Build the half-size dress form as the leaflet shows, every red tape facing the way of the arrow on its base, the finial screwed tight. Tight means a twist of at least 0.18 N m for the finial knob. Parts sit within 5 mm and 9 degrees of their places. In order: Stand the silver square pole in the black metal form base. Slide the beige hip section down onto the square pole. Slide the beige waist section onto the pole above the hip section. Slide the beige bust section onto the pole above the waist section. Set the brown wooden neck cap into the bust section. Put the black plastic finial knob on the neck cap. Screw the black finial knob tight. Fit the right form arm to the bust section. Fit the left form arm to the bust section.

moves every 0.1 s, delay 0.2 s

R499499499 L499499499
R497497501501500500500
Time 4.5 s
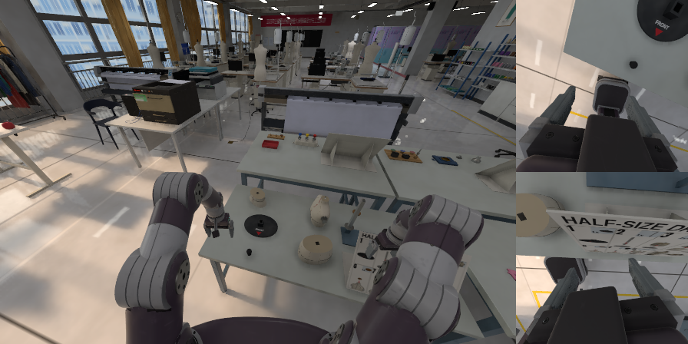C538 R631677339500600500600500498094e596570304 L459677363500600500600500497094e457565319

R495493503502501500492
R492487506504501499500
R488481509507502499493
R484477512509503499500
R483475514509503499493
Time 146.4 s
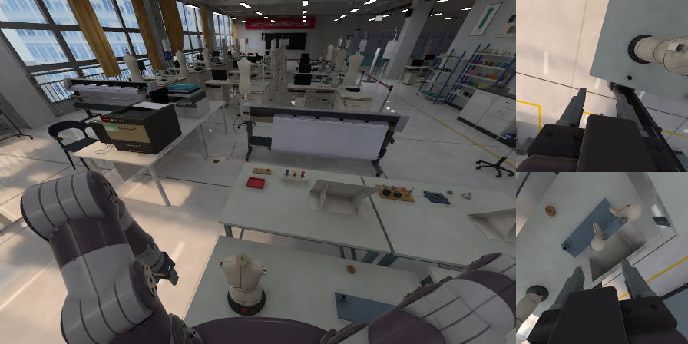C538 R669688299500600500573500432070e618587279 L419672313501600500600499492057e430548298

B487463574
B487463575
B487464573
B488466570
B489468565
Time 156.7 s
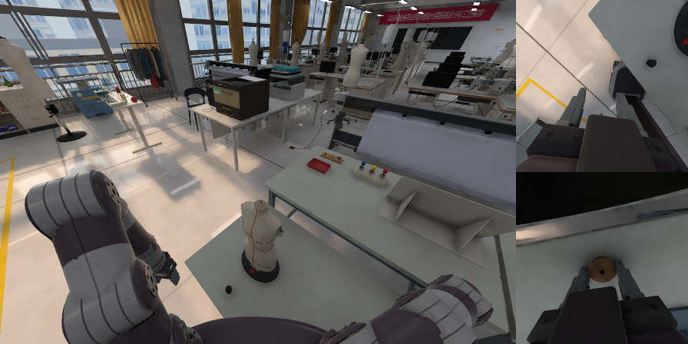C538 R665729302500600500573500432050e622620285 L420672314501600500600499490057e430548297

R498465500500499500500 L521502504500507500500
R493466502500495500500 L522504503500507499500
R488468505500492501500 L522505503500507499500
R481469509500491501500 L522505503500508499500
R475469513500490501500 L522505503500508499500
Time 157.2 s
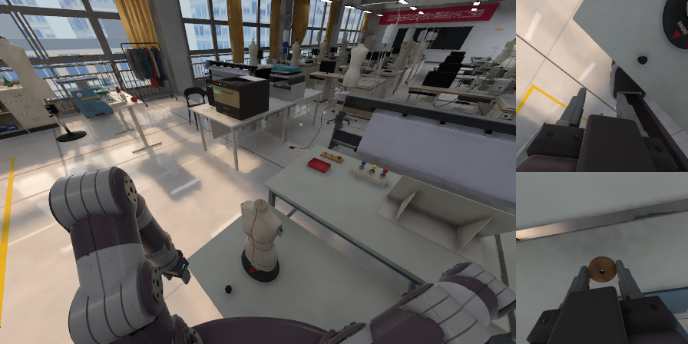C538 R664712302501600500575499434050e620603285 L430673315500600500598500480057e437548299

R469470516500490501500 L520507504501507500500
R466472518500490501500 L520508504501507500500
R464474519500490501500 L519508503500508499500
R464476518500490501500 L518508503500508499500
R466478517500490501500 L517509504500508500500
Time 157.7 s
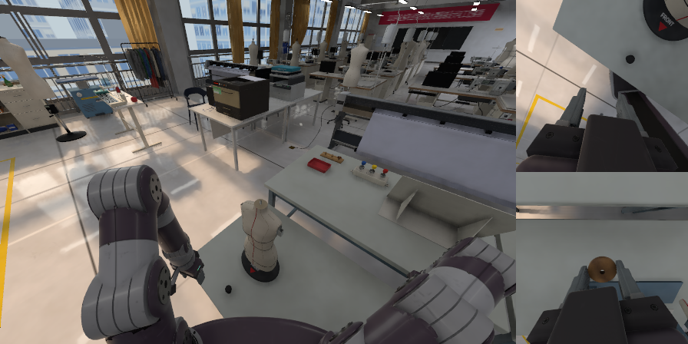C538 R650696310501600500586499449050e611584289 L443677317500600500594500466057e445551305

R469479516500489501500 L515508504500507500500
R468481515500488501500 L515508504500507500500
R467481513500488500500 L514509503500508500500
R467481512500488500500 L513510503500508500500
R466482512500488501500 L512510504501507499500
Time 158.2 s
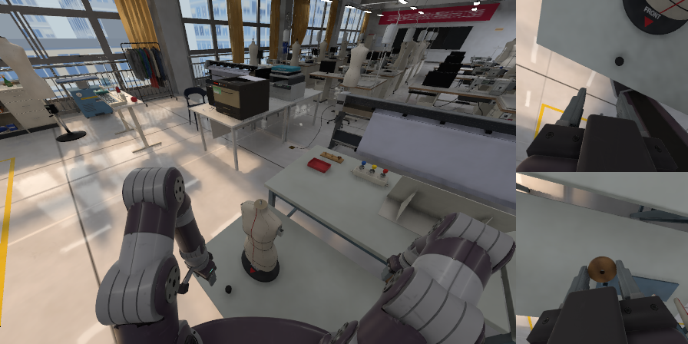C538 R632685319501600500594499467050e599571294 L452683319500600499588500452057e453556312

R465483511500488501500 L511510504501507499500
R463483510500487501500 L511510503500507499500
R462483509500487501500 L510512502500507500500
R462484509500488501500 L509513502500506500500
R461485509500488501500 L508514501500504500500
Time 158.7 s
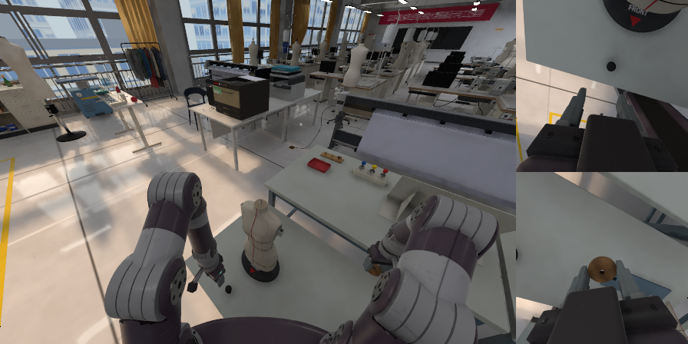C538 R614676326501600500599499489050e586561296 L460689321500600499580500440057e459562316

R461487508500487501500 L507515501501503500500
R460488508500487501500 L507517501
R459488508500488501500 L507519502500502499500
R459489508500488501500 L507520501500502499500
R461491507500488501500 L505519501500502500500
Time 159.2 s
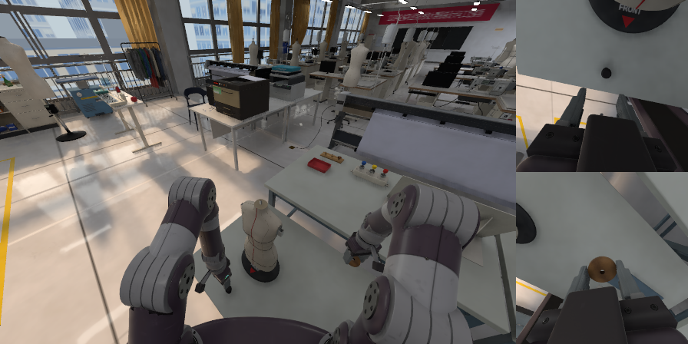C538 R593668331501600500599499513050e572554295 L465698323499600500576500435057e465571321

R467494505500490501500 L503516501
R473495504500492501500 L502513500501501500500
R480497503500494501500 L502510500
R486498502500496501500 L501506499500501499500
R493498500 L500503499
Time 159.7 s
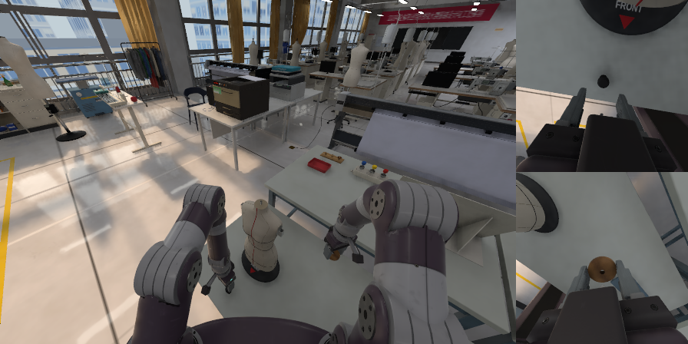C538 R575664335501600500595499532050e562551295 L468708323500600499574500432057e468581325

hold
R499499499
hold
L500500499501500500492
L500506499
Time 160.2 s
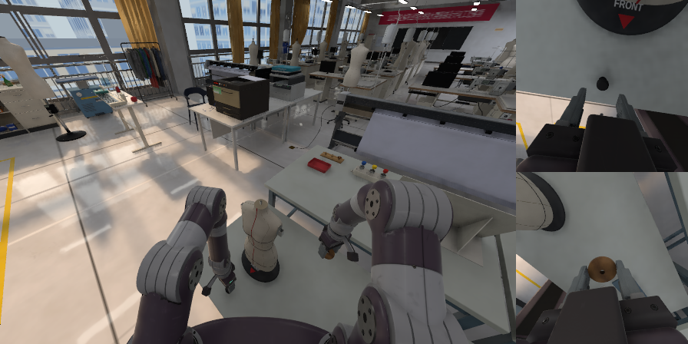C538 R571664335500600500594500535050e560550295 L468710324500600499573499432057e468583326

L500513499
L500517499
L501517499
L501516499
L500516498
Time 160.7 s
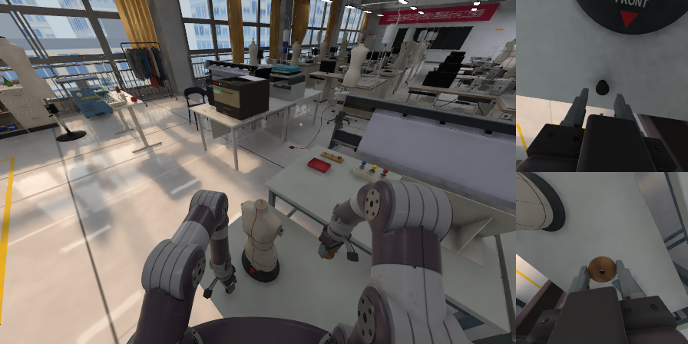C538 R571664335500600500594500535050e560550295 L468716323500600500573500432049e469588328

L500514499500500500500
L500511499
L499509500
L499509500
L500509500
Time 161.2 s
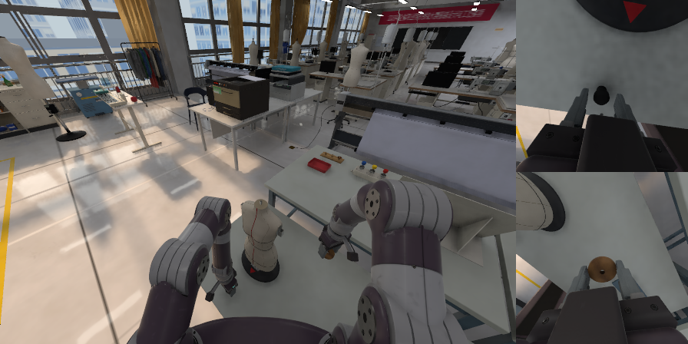C538 R571664335500600500594500535050e560550295 L468724323500600499573500432049e470597330

L500509499
L499505499
L499501499
hold
hold
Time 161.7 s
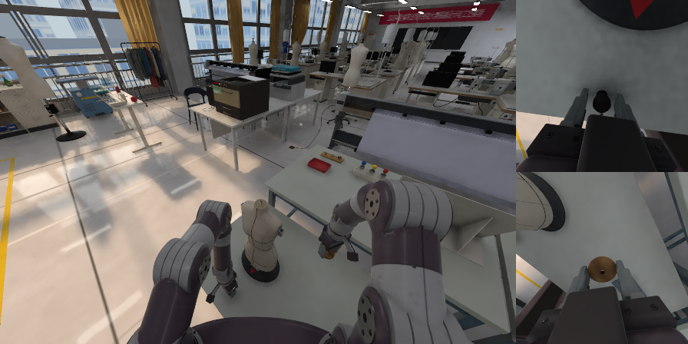C538 R571664335500600500594500535050e560550295 L468728323500600500573500432049e470602331

L500499499500500500487
hold
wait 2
L500500500500500500492
hold
hold
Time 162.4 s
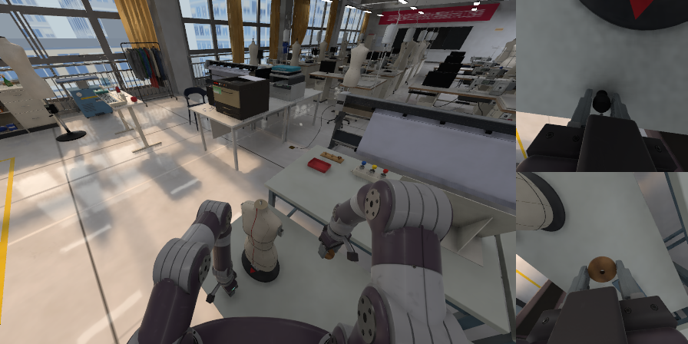C538 R571664335500600500594500535050e560550295 L468728323500600500573500432036e470602331

hold
L499499499500500500490
hold
L500500499
hold
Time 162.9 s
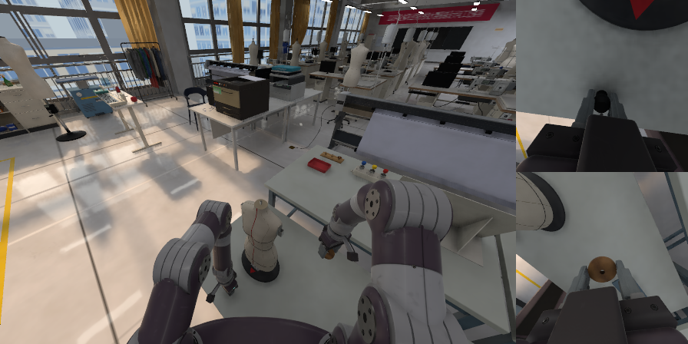C538 R571664335500600500594500535050e560550295 L468728323500600499573500432028e470602331

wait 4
R500498499 L500498499
R500495499e500495502 L500495499e500496501
R499490499e500489502 L499490499e500491501
R499485499e500485502 L499486500e500487501
R500481499e500482501 L500482499e500483500
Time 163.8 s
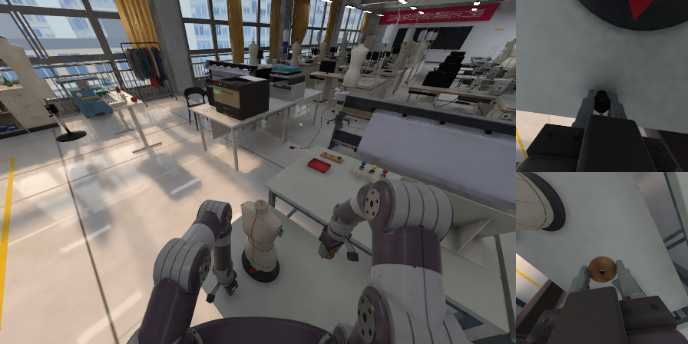C538 R571664335500600500594500535050e560551295 L468729323500600499573499432028e470603331

R500476499e500478500 L500476499e500477500
R500474499e499476498 L500473499e500474500
R500473499e499476498 L499473500e500474499
R499475499e499478499 L499476499e500477499
R499478499e499479500 L500478499e500479500
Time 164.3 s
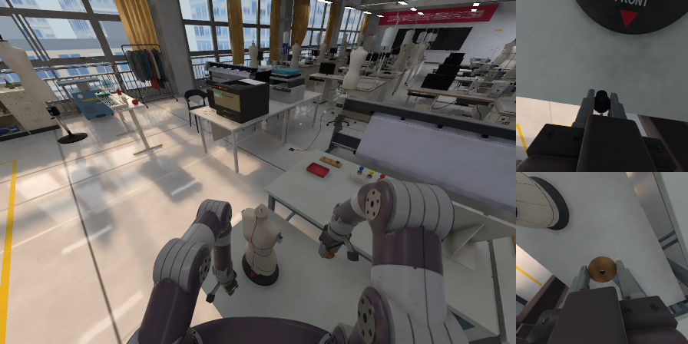C538 R571663335500600500594500535050e560551295 L468727323500600499573500432028e470602331

R500479499e500480501 L500479499e501480500
R500478499e500479501 L500479499e500479500
R499477499e500478501 L500478500e500479500
R499478499e500479501 L499477500e500478501
R500478499e500479500 L499477499e500478500
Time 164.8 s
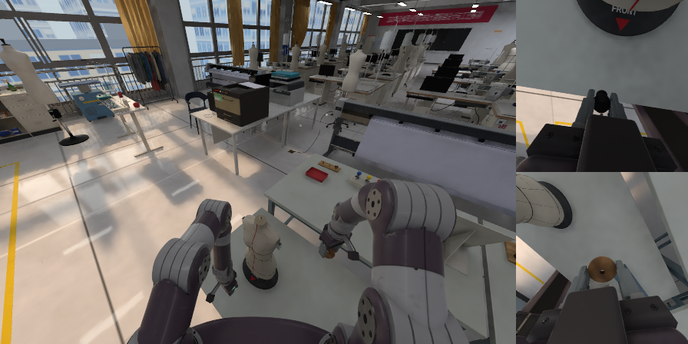C538 R571662335500600500594500535050e560551294 L468727323500600499573500432028e470602331

R500479499e500480501 L500480499e500481500
R500479499e500480501 L500480499e501481500
R499479499e500480501 L500479499e500480500
R499479499e500480501 L499479499e500480500
R500479499e500480501 L499479499e500480500
